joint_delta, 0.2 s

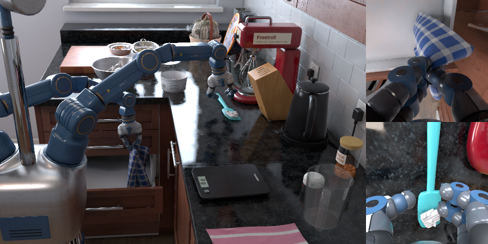R joints 45 42 -45 39 27 74 12, 313 -766 976, 12 -20 -97, 6 -98 21, 30, tips 0 -27 108, 15 25 109, -15 26 110. L joints -51 92 8 45 -12 60 151, 329 -364 729, -14 -9 -99, 0 -100 9, 0, tips 0 10 116, 18 -6 119, -16 -7 119. Torso joints 83. Camera -1348 -396 1664, 89 -11 -44, -11 -99 3

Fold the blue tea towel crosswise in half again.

R500500500500500500500499t500500500i500499500m500499499 L518494516515513493483500t500492495i497506497m501506497
